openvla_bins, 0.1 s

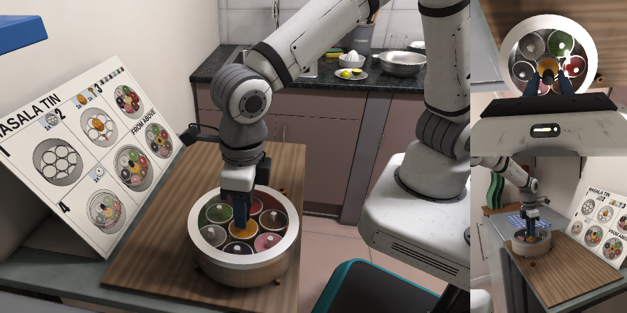R 14 98 555, 3 83 56, 21 -55 81, 37. Camera 490, -3 -83 -56

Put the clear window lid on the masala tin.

128 128 128 128 128 128 117
